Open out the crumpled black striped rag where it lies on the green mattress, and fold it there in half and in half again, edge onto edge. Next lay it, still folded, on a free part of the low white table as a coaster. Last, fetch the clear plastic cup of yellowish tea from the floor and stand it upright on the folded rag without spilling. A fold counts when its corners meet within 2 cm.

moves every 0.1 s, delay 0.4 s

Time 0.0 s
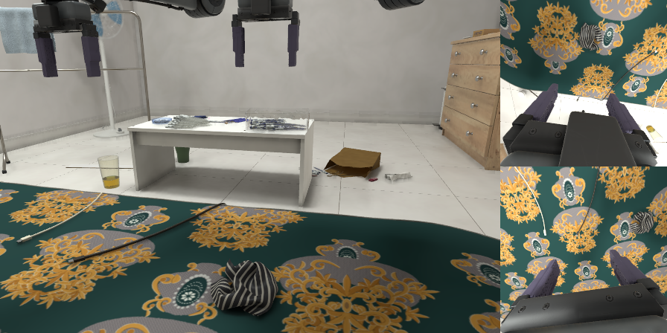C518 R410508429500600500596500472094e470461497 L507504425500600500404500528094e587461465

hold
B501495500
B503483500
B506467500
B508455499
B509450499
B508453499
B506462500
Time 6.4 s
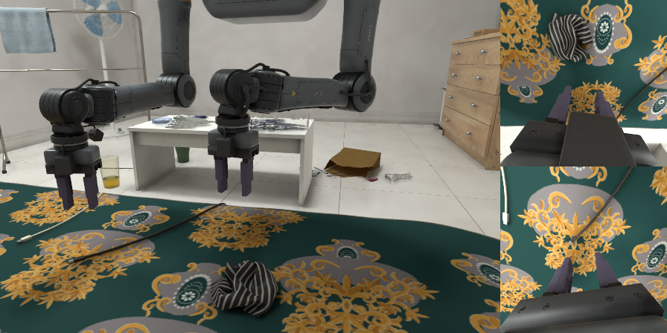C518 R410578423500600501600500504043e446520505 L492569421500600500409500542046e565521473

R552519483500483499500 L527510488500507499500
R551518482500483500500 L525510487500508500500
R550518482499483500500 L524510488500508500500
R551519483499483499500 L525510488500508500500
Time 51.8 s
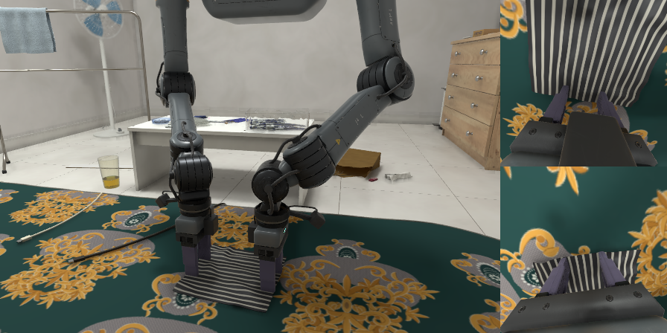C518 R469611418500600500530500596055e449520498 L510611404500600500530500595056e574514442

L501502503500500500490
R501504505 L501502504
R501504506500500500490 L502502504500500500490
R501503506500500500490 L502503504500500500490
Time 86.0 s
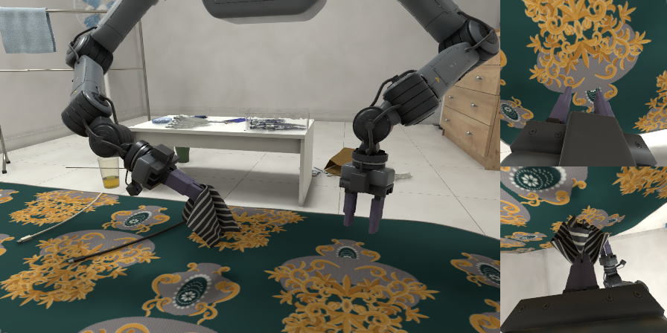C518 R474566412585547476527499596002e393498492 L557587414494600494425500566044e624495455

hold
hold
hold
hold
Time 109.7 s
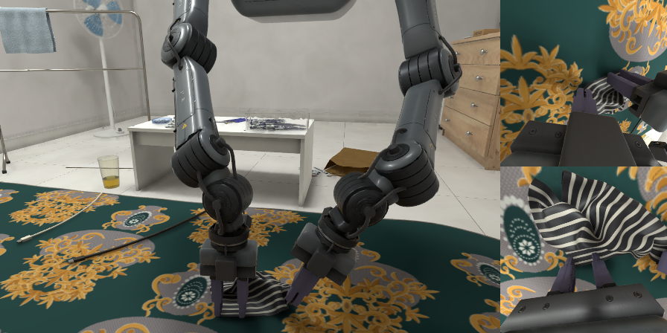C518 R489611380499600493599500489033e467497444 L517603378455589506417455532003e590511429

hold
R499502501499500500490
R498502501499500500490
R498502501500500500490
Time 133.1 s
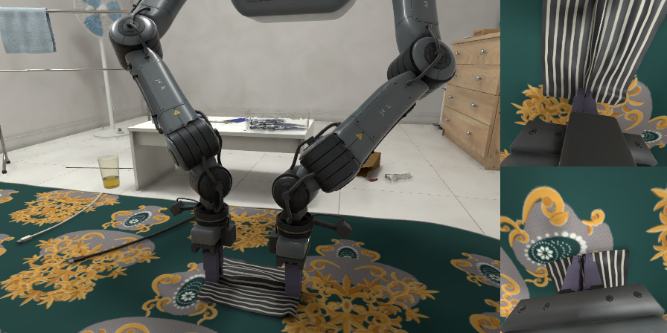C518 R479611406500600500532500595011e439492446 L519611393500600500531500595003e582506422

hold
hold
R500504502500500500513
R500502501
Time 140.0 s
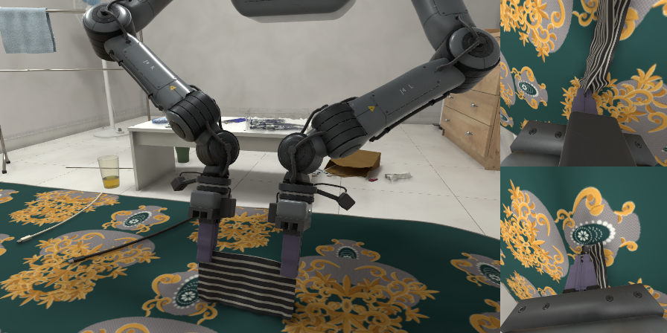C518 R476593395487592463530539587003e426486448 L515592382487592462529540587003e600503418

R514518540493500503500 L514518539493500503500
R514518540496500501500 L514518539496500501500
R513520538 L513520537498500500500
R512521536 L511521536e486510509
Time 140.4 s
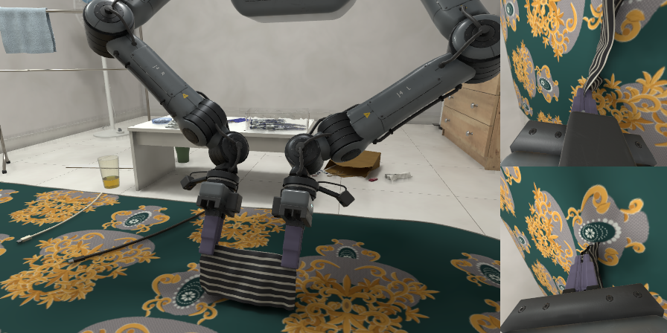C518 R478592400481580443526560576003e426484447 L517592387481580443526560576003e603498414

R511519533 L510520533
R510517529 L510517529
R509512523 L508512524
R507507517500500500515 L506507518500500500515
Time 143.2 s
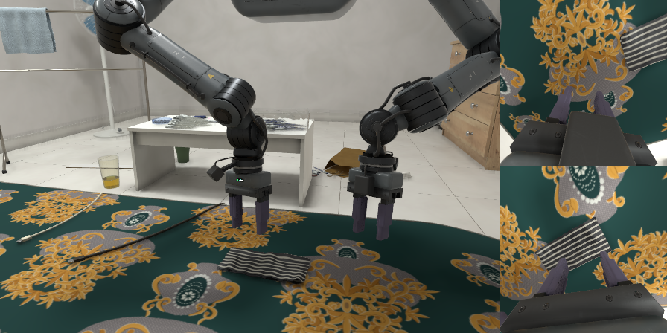C518 R499592424501600490418507557060e434482441 L561588407495599486437508577044e636500447

L500501501501499500500
R498500502500500500500
hold
hold
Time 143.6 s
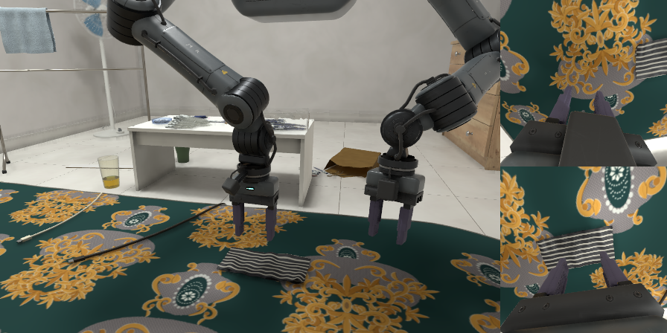C518 R501593418501600500406500533060e443478434 L567587402494600493424500565044e634501447

hold
R502500498 L501499499
R501500498 L500499499
hold
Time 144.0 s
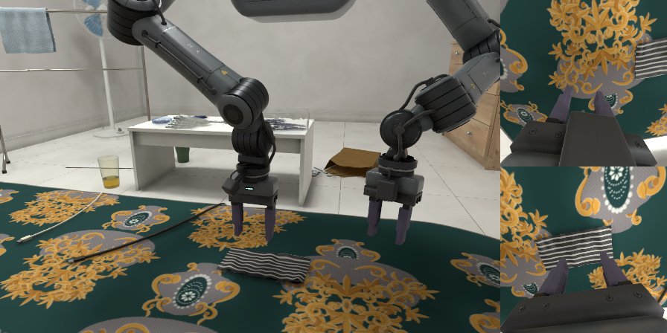C518 R501593419500600500405500533060e443478434 L566587403494600493424500565044e634501446

hold
hold
hold
R504507500500500500496
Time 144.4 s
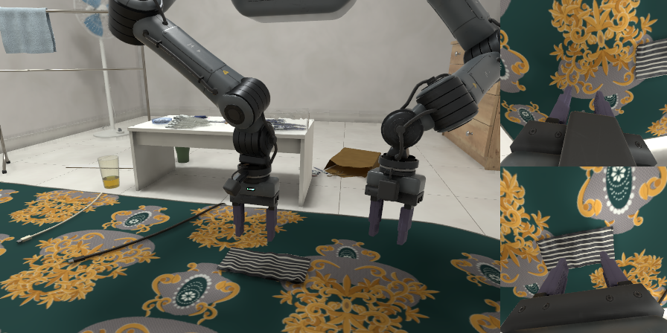C518 R501593418500600500405500533060e444478433 L567587402494600493424500565044e634501446

R508515500
R511521501
R512524501
R508524501
R504521500
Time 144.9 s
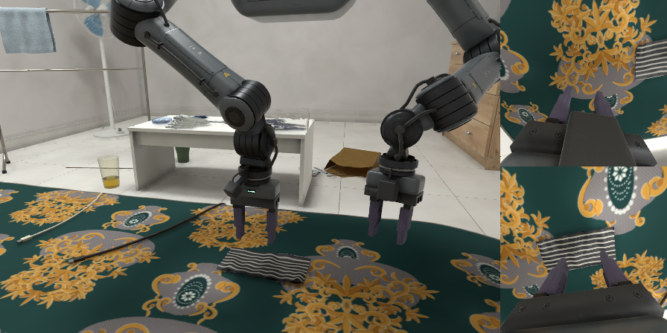C518 R502595418500600500405500533060e445479434 L566587402494600493424500565044e634501446

R501518500
R499515500
R499508500
hold
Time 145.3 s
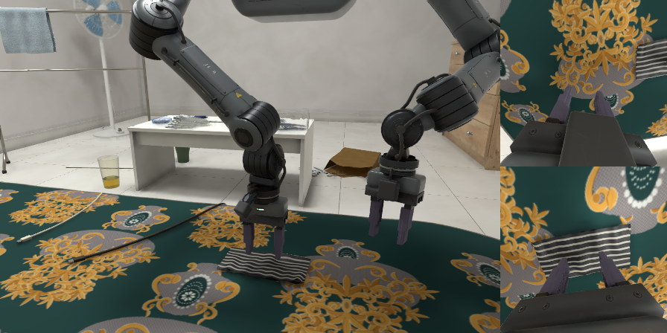C518 R506605418500600500405500533056e452485436 L567587402494600493424500565044e634502446

hold
hold
R500500500
hold
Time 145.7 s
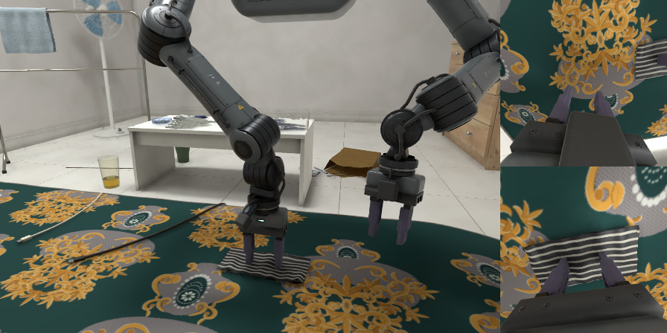C518 R506610418500600500405500533056e456489438 L566587402494600493424500565044e634502446

R500501501
R499501502
hold
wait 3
R500501500
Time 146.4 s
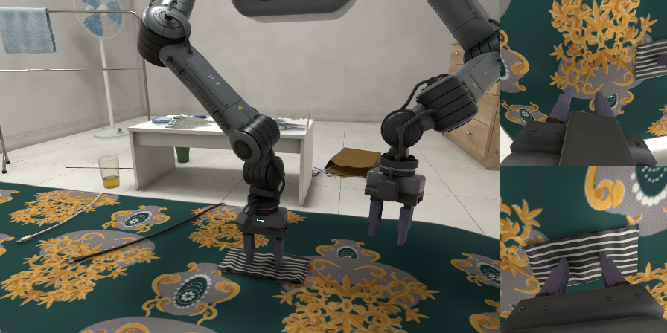C518 R506611419500600500405500533056e456489438 L567587402494600493424500565044e634502446

R500503500
R500504500
R500504500500500500490
R500503501
R501503502500500500490
hold
R501503503500499500490
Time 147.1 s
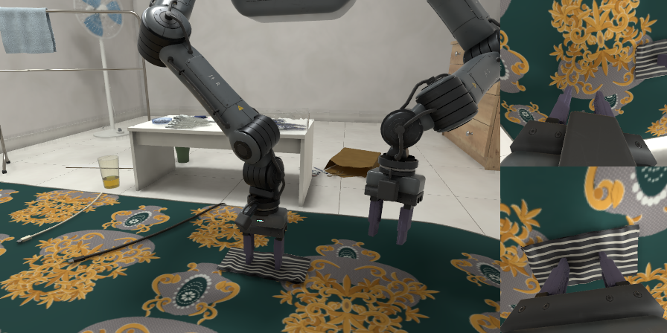C518 R506611419500600500405500533056e456489438 L566587402494600493424500565044e634501446

R500503503500500500490
R500503503500500500490
R500503504500500500490
R501503504500500500490
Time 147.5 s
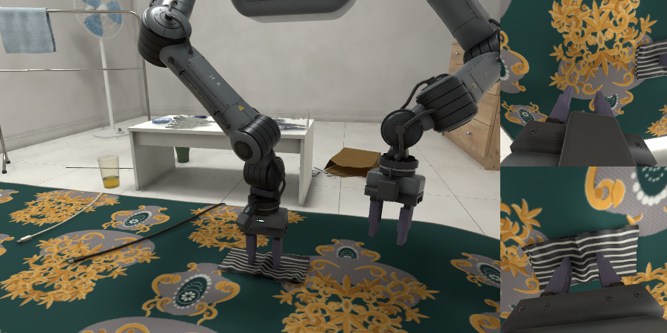C518 R506611419500600500405500532043e456489438 L566587402494600493424500565044e634502446

R501503504500500500490
R501503504501500500490
R501503504501500500491
R501503504500500500493
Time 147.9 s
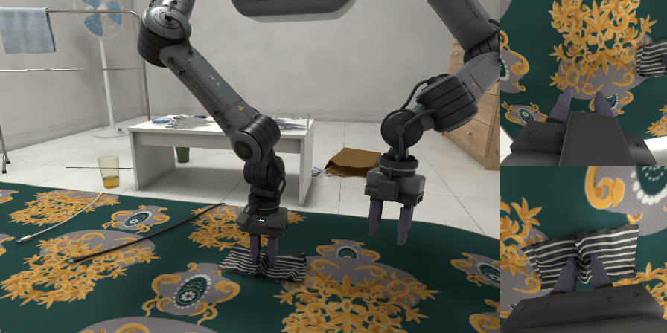C518 R506611419500600500405500532024e456489438 L566587402494600493424500565044e634502446

R500503504500500500497
hold
hold
R500503503500500500511
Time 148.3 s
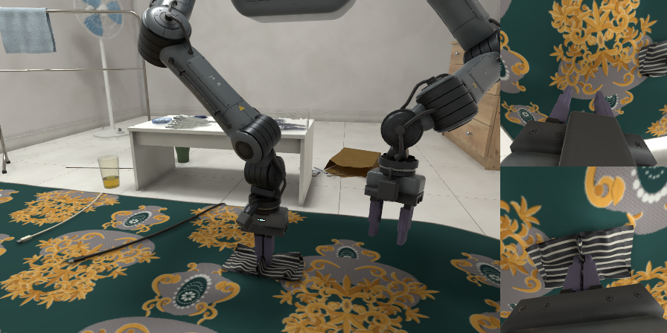C518 R507611420500600500405500532005e456489438 L566587402494600493424500565044e634502446

R499502503
R499501502501500500521
hold
R499501500500500500527
R499501499
hold
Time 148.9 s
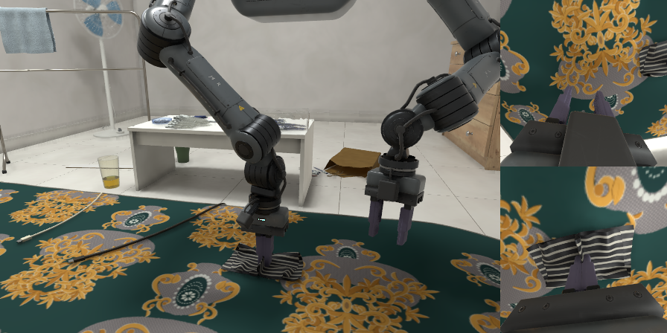C518 R507611420500600499405500533004e456489438 L566587402494600493424500565044e634502446

R499501498
hold
R499501498
hold
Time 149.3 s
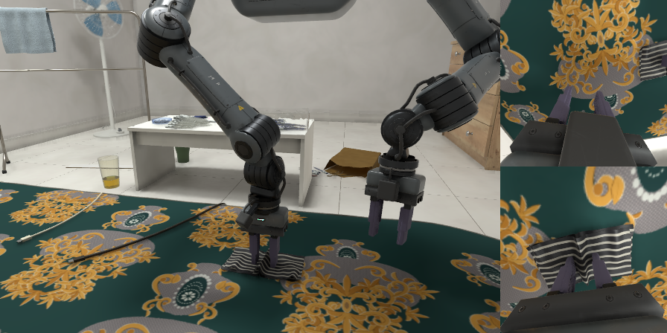C518 R507611420500600500405500533033e456489438 L566587402494600493424500565044e634502446

hold
R499497498
R499494497500500500490
R499496497500500500490
R499499498500500500479
hold
R500500499500500500473
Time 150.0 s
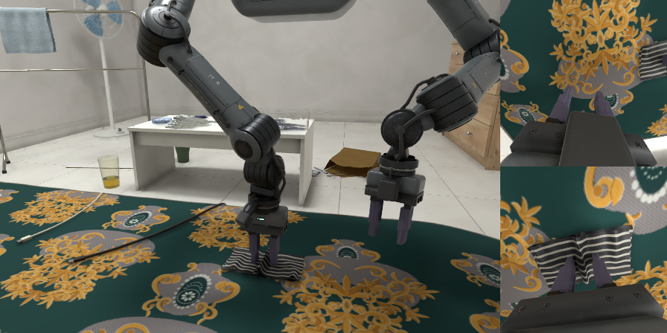C518 R506610419500600500405500532033e455489438 L567587402494600493424500565044e634502446

hold
hold
R500500499
hold
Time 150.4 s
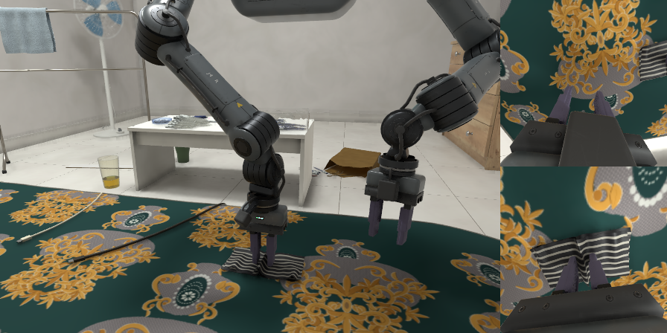C518 R506609419500600500405500532023e455488437 L566587402494600493424500565044e634502446

hold
R500500500500500500497
hold
hold
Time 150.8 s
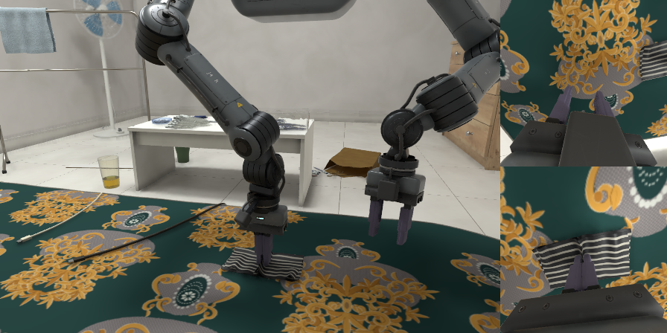C518 R506609418500600500405500532004e455488437 L566587402494600493424500565044e634501446

R503494499499500496508
R507486498497500492500
R510478497495500488500
R514473495495500484500
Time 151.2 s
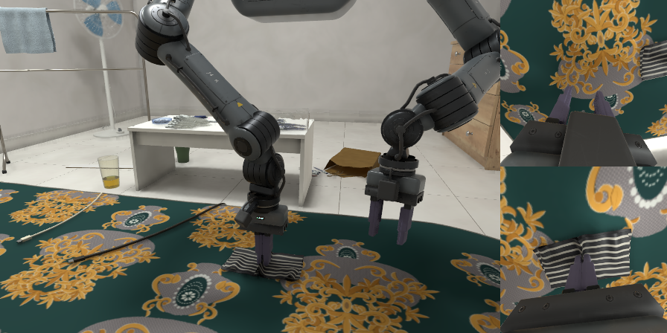C518 R506609418500600500405500532004e455488437 L567587402494600493424500565044e634501446

R515471495495500483500
R516470494494500483500
R516470495494500483500
R512474497494500482500
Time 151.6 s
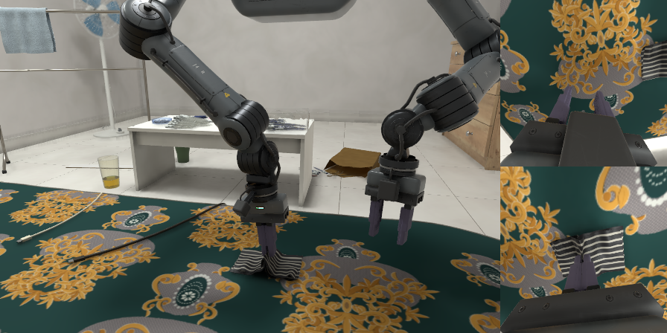C518 R510602417514599495406515532004e447485437 L567587402494600493424500565044e634501446

R499488501494500482500
R484502505495500484500e470503525
R471513510496500487500e473505526
R463519513496500490500e476506527
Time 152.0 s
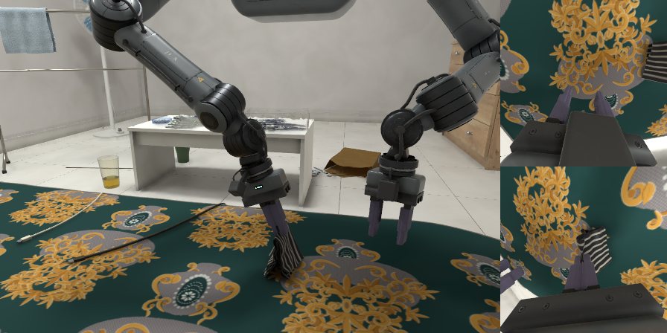C518 R517589415538591486414541529004e432481440 L566587402494600493424500565044e634501446

R461522514498500494500
R461522514499500497500
R462524513
R463525512500500501500
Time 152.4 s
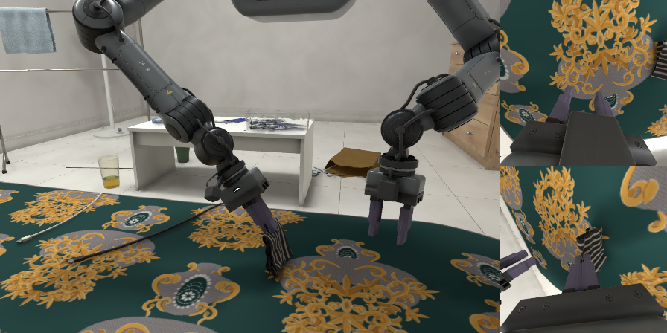C518 R508590417557580480425560526004e419482450 L566587402494600493424500565044e634501446

R466522511e494507516
R470518510501500502500e494507516
R476514509501500502500
R481509506500500502500
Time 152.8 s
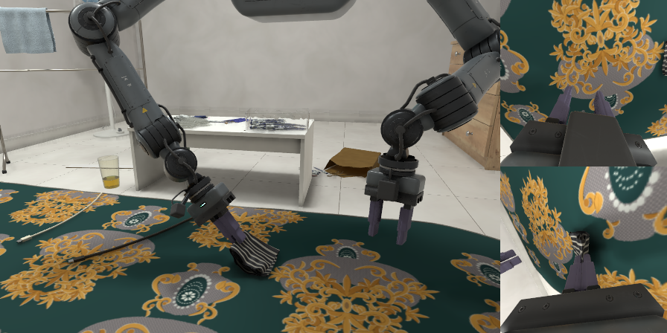C518 R491600423560577479427564525004e412484460 L566587402494600493424500565044e634501446

R490504503
hold
hold
hold
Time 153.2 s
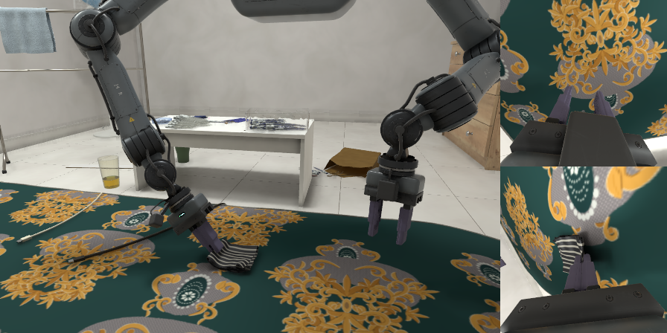C518 R479607427558579480426562525004e410486466 L566587402494600493424500565044e634502446

R500500501501500500518
R499500501
R498499500500500500500
R498499500
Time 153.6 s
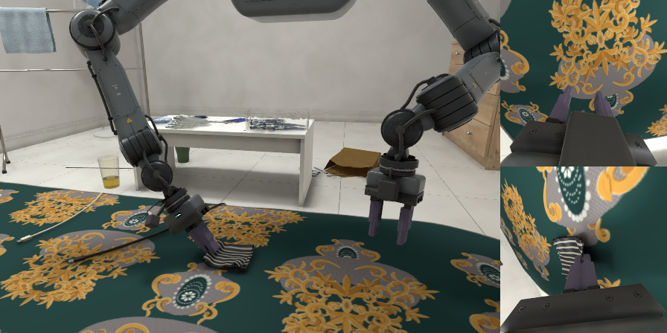C518 R477608428558579480425561525004e409486467 L567587402494600493424500565044e634502446

R498499501
hold
hold
hold
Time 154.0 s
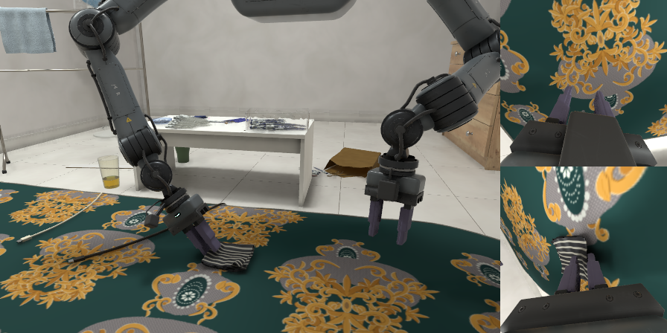C518 R477608428558579480425561525022e409486467 L566587402494600493424500565044e634502446

hold
R496498501503500509506
R493497503506500517514
R495497501507500521500 L500500499
R499500500508500522500
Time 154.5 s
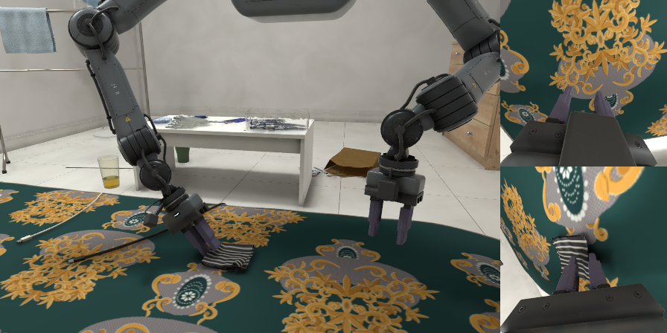C518 R477608428558579480425561525022e409486467 L566587402494600493424500565044e634502446

R502500499508500523500
R502500499508500523500
R501499499507500521500e532502471
R500499500506500517500
